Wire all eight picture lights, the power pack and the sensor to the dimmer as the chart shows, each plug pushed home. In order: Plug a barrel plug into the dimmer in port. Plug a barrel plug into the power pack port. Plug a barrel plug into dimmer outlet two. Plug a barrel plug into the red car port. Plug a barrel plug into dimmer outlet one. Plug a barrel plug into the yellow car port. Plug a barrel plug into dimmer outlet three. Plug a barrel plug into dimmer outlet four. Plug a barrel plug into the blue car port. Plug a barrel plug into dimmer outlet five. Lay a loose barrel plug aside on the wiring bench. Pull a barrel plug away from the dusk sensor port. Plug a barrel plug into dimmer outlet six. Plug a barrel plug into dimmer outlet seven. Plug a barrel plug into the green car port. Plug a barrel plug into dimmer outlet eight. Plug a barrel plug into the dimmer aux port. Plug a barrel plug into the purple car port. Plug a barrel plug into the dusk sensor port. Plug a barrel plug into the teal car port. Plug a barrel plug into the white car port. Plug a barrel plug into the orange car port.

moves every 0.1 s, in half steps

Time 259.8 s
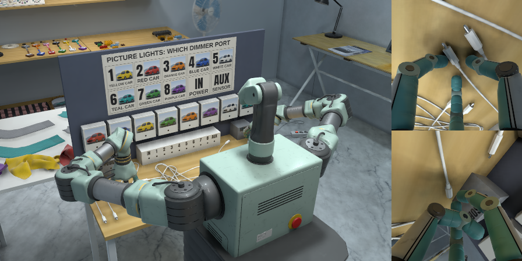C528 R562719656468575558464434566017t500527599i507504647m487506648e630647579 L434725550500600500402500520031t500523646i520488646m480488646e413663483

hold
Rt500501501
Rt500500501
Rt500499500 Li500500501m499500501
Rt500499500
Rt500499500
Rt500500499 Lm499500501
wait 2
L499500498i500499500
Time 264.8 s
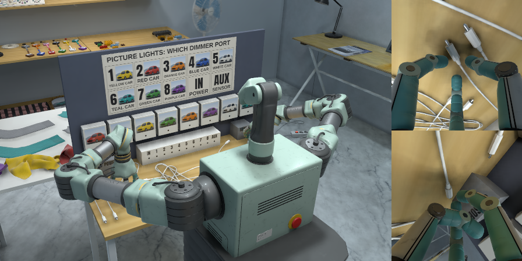C528 R562720656468575558464434566017t500527600i507504647m487506648e630647579 L434723550500600500402500520029t500523646i520488647m481489646e413662483

hold
Rt500500499
hold
Rt500501501
Rt500500501
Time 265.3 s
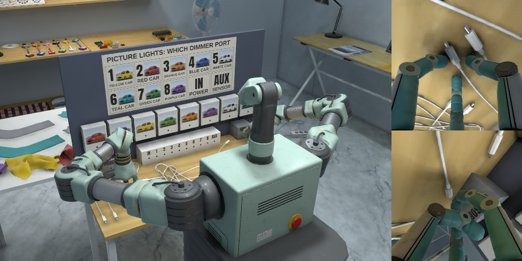C528 R562720656468575558464434566017t500527598i507504647m487506648e630647579 L434725550500600500402500520029t500523646i520488646m481489646e413663483

Rt500499500
Rt500499500
Rt500499500 Lt500495500i496503500m504502500
Rt500500499
hold
Lt500495500i496502500m504502500
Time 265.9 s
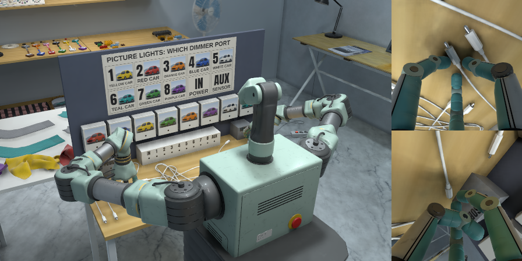C528 R562720656468575558464434566017t500526598i507504647m487506648e630647579 L434725550500600500402500520021t500518646i516491647m484491646e413663483

Lt500496500i496502500m504502500
Rt500501501 Lt500496500i496502500m504502500
Lt500495500i496502500m504502500
Rt500501502 Li495503500m504502500
Lt500501500i500501500m504503500
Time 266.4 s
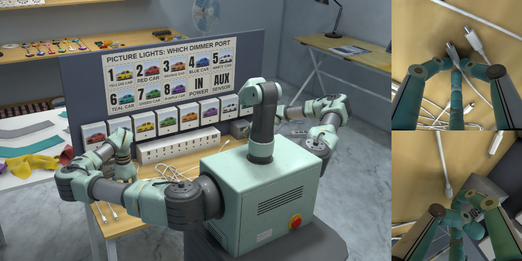C528 R562719656468575558464434566017t500527599i507504647m487506648e630647579 L434725550500600500402500520011t500513647i512492648m490493647e413663483

Rt500499500 Li500500499m504503500
Rt500499501 Lm504503500
Rt500499500 Lm505503500
Rt500500499 Lm505503500
Lm505503500
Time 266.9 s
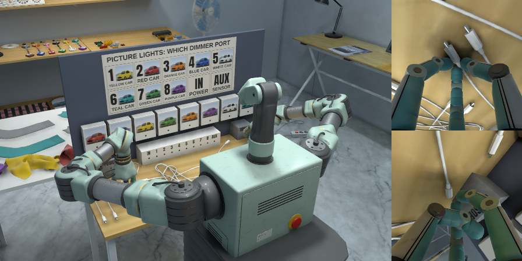C528 R562720656468575558464434566017t500527599i507504647m487506648e630647579 L434725550500600500402500520008t500515647i513492646m495497647e413663483

Lm505503499
Lt500496498i497502498m504502497
L499500498t500492497i491505496m509505494
Rt500501501 L500500498t500491496i490506495m510506493
Lt500493497i493504497m507505495
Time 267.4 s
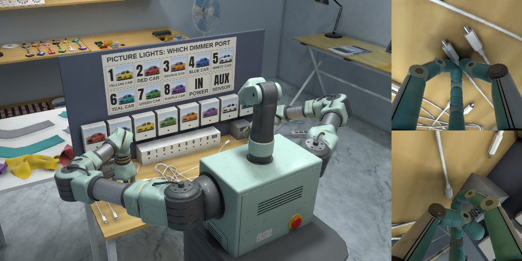C528 R562720656468575558464434566017t500527599i507504647m487506648e630647579 L434725550500600500402500520002t500513646i509494645m498498646e413663483

Rt500499500 Lt500493497i493504497m509506494
Rt500499501
Rt500499501
Rt500500499
Lt500492497i494505496
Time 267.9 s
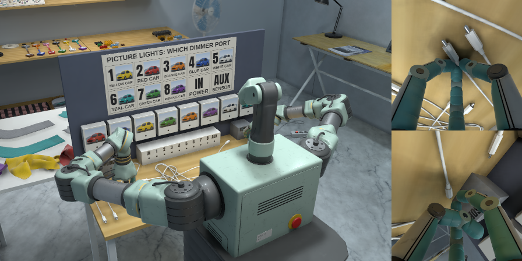C528 R562720656468575558464434566017t500527599i507504647m487506648e630647579 L434725550500600500402500520002t500513646i509494645m498498646e413663483

hold
hold
L499492498i493505496
Rt500501501 L499488498
L499480498
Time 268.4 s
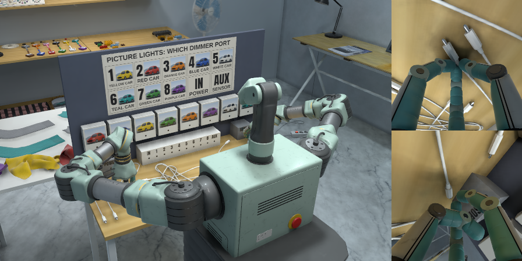C528 R562720656468575558464434566017t500527598i507504647m487506648e630647579 L434724550500600500402500520002t500512647i509494645m498498646e413663483

Rt500500499 L500480498t500495498i496503498m507505496
Rt500499500
hold
Rt500499500 Lt500494497
Rt500500499
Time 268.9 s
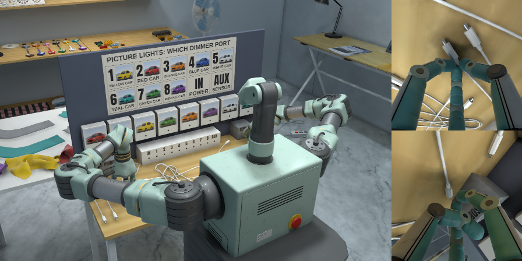C528 R562720656468575558464434566017t500526598i507504647m487506648e630647579 L434722550500600500402500520002t500513647i509494645m498498647e413661483

hold
L501500496
Rt500501501 L501510496
L501518496
Rt500501502
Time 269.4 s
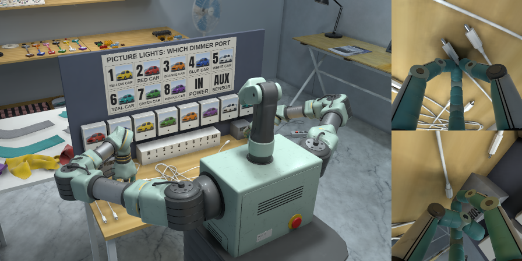C528 R562720656468575558464434566017t500527598i507504647m487506648e630647579 L435724550500600500402500520002t500513647i509494645m498498647e413662483

L499506498
Rt500499500
Rt500499501
hold
Rt500499500 Lt500495498m506504496
Rt500500499 Lt500500499i501500499m498499498
Lt500508500i509496501m487493500
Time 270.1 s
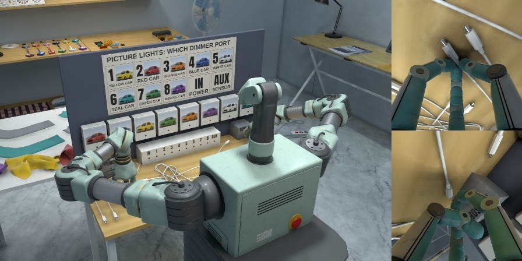C528 R562720656468575558464434566017t500526599i507504647m487506648e630647579 L435724550500600500402500520002t500513647i509494645m497498647e413663483

Rt500501499 L500498498t500511500i512494501m482490500
Lt500511501m483490501
Rt500501501 L500496498t500506500m490494501
Rt500500501
Rt500499500
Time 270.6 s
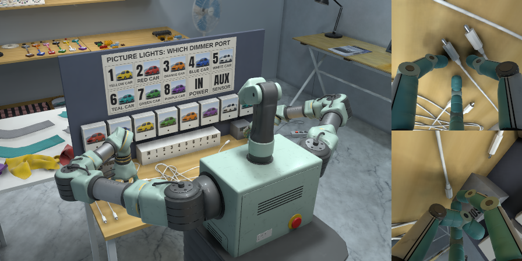C528 R562720656468575558464434566017t500527599i507504647m487506648e630647579 L435724550500600500402500520032t500524647i521488646m479488647e413663483

Rt500499501
Rt500499500 L499496498
Rt500500499 L499492498
L499482498
L501472496
L501460496
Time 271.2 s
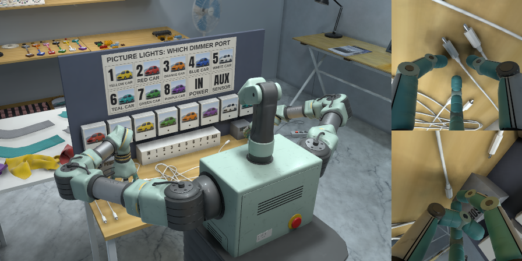C528 R562720656468575558464434566017t500527598i507504647m487506648e630647579 L434722550500600500402500520033t500525646i521488646m479488647e413661483

L499456496
Rt500501501 L499456498
L499466498
Rt500500499
Rt500499501
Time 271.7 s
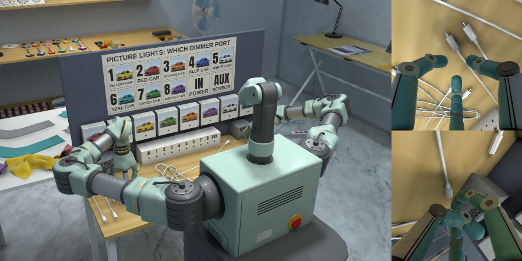C528 R562719656468575558464434566017t500528599i507504647m487506648e630647579 L434714550500600500402500520033t500525646i521488646m479488647e412656483

Rt500499501
Rt500499500
Rt500500499
R499496496500502500500
R499496496500506500500
R499496496500512500500t500501501
R497498497500518500500t500501502
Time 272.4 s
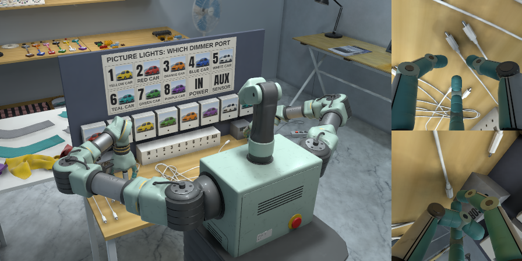C528 R562720656471575559467434568017t500527599i507504647m487506648e630647579 L434714550500600500402500520033t500525646i521488646m479488647e412656483

R497498497500526500500
R495500497500532500500t500500499
R495500495502538500500
R495500497502540500500
R495498497502540500500
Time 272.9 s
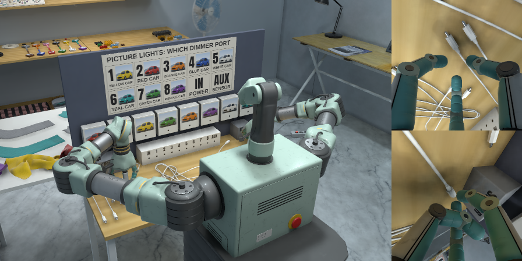C528 R562720656487575565486434574017t500527598i507504647m487506647e625648582 L434714550500600500402500520033t500525646i521488646m479488647e412656483

R495498497502540500500
R495500497500540498500
R495500497500542498500t500500501
R494500499500542498500
R496502499502542500500t500500502
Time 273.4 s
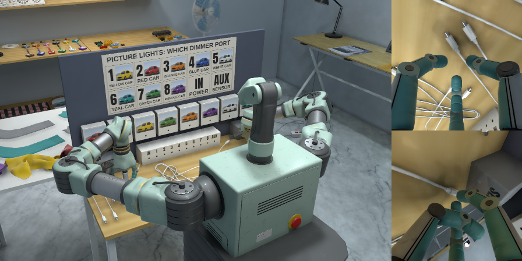C528 R561721656509575566510433574017t500527599i507504647m487506647e614647586 L434714550500600500402500520033t500525646i521488646m479488647e412656483

R496502499502538500500
R496500499500534500500t500500499
R496498499500528500500
R498498500500522500500
R499498498500514498500t500499499
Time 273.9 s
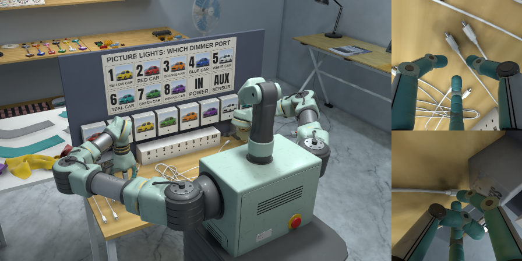C528 R561722657524575562527433569017t500527598i507504647m487506647e604648588 L434714550500600500402500520033t500525646i521488646m479488647e412656483

R499498498500508498500
Rt500500501
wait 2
Rt500501502
Rt500501501
R502496499t500500498
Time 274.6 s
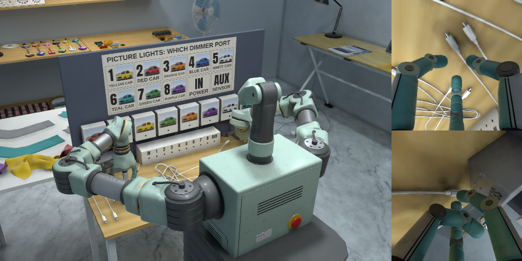C528 R561722657526574562528433569018t500528600i507504647m487506647e602648589 L434714550500600500402500520033t500525646i521488646m479488647e412656483

Rt500499499
Rt500499499
R500496498t500499499
Rt500500499
hold
Rt500501501i504502500m496503500
hold
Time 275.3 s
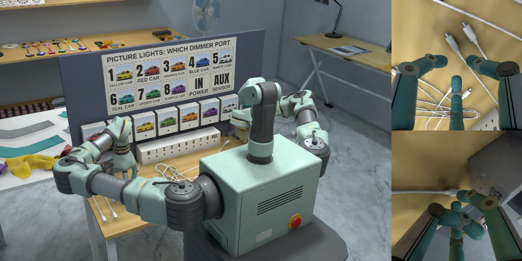C528 R561722657526574562528433569018t500527598i507504647m487507647e602648589 L434714550500600500402500520033t500525646i521488646m479488647e412656483

Rt500501502i504502500
Ri504502499m498502499
Rt500499499i504502500
Rt500499499i504502500
Rt500499499i504503501
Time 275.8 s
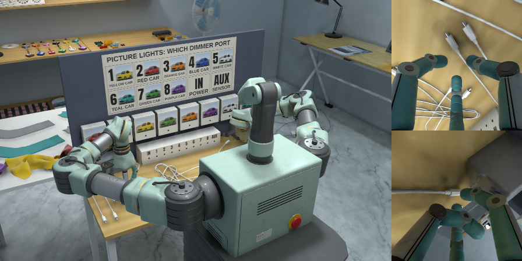C528 R561722657526574562528433569025t500527599i513507647m483510646e602648589 L434714550500600500402500520033t500525646i521488646m479488647e412656483

Rt500500499i503502500
hold
Rt500500501
Rt500500501
Rt500500502
hold
Rt500501502
Rt500501502
R500502498t500501502
R500510498
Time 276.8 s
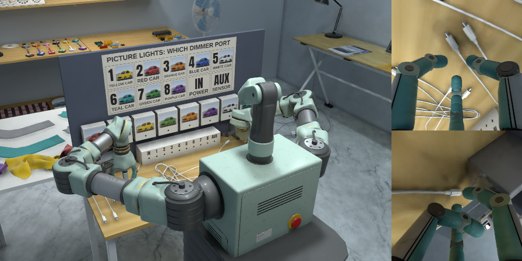C528 R561722657526574562528433569029t500528602i516509647m483510646e602648589 L434714550500600500402500520033t500525646i521488646m479488647e412656483

R500516498
R500518498
R500512498
hold
hold
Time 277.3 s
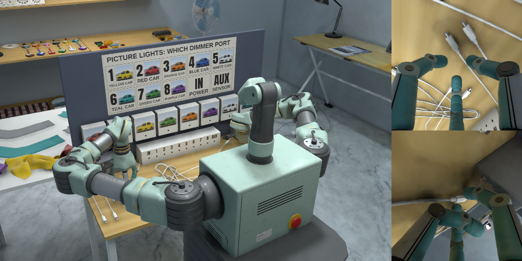C528 R561726657526574562528433569029t500529602i516509647m483510646e601650589 L434714550500600500402500520033t500525646i521488646m479488647e412656483

hold
R499500496
R501502496
R501502496
R500500498
hold
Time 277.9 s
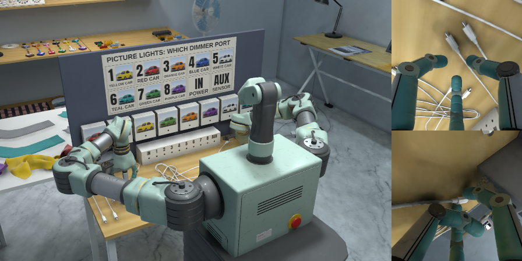C528 R561726657526574562528433569029t500529602i516509647m483510646e601650589 L434714550500600500402500520033t500525646i521488646m479488647e412656483

hold
Ri501500500
hold
hold
R500498498
R500500498
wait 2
Ri500499501m500499500
hold
Ri501498501m501498501
Ri501498501m501497501
Ri502497501
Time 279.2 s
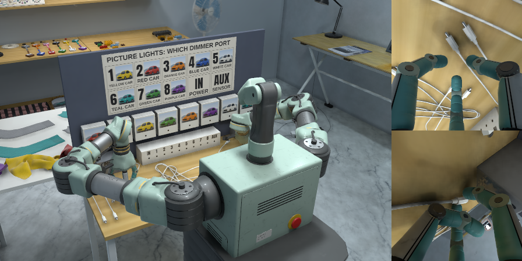C528 R561726657526574562528433568028t500529602i516509647m484509647e601651589 L434714550500600500402500520033t500525646i521488646m479488647e412656483

Rm501497500
R502504499i503498499m501498499
Rm500499498
R500506498i504500499m498500499
R500504498i503499499m498500499
hold
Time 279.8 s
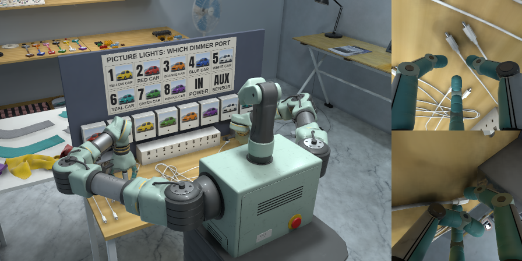C528 R561727657526574562528433568030t500529602i518510645m483510646e601651589 L434714550500600500402500520033t500525646i521488646m479488647e412656483

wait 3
R500496498
R501490496
R500488498i497499501m500499501
Ri495499500
Ri497500501
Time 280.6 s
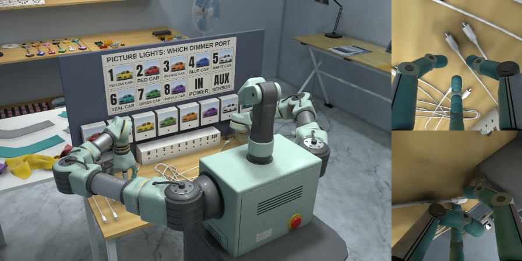C528 R561726657526574562528433569029t500529602i517509646m483510646e601650589 L434714550500600500402500520033t500525646i521488646m479488647e412656483

hold
Ri501501501
Ri496498500m504498500
Ri496498500
Rm504498500
Ri496498500m504498500
